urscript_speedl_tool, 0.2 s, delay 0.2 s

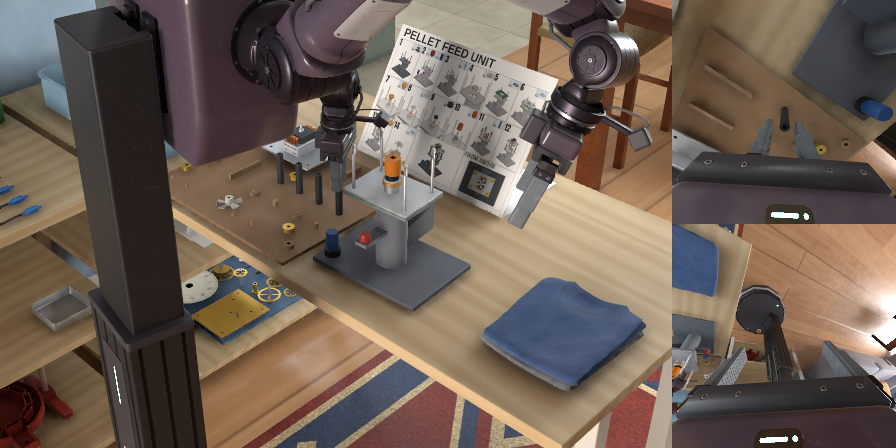R 233 705 1123, -40 92 -5, -24 -16 -96, 110. L -10 1064 1777, -1 100 0, -26 0 -97, 30. Base. Camera 1914, -1 55 84, 100 1 0

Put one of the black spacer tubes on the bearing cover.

speedl(in_tool([0.000, 0.000, 0.000, 0.00, 0.00, 0.00]), a=5) # right
rq_move(0) # right
speedl(in_tool([0.003, 0.003, 0.052, 0.00, 0.00, 0.00]), a=5) # left
rq_move(185) # left
set_base([0.000, 0.000, 0.00])
